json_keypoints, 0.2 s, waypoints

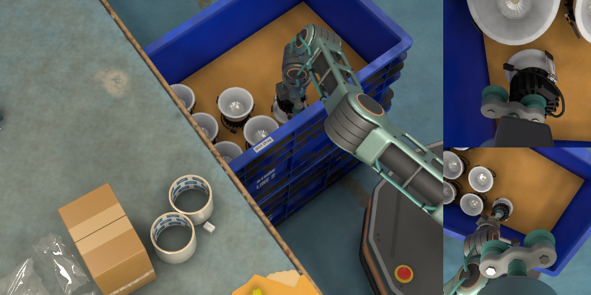R 587 -244 864, 0 0 -100, 0 -100 0, 40. L 519 -140 532, 0 -1 -100, 57 -82 1, 0. Camera 449 779 2122, 12 -43 -89, -98 -20 -4
{"right": {"points": [586.7, -243.6, 984.2, 586.7, -213.7, 864.2, 586.7, -273.7, 864.2]}, "left": {"points": [518.7, -139.6, 651.8, 524.4, -148.5, 531.8, 513.1, -132.1, 531.7]}}

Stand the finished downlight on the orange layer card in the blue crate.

{"right": {"points": [586.8, -243.7, 973.1, 586.8, -213.7, 853.0, 586.8, -273.7, 853.1]}, "left": {"points": [520.5, -142.6, 641.6, 524.5, -148.6, 521.4, 513.1, -132.1, 521.9]}}
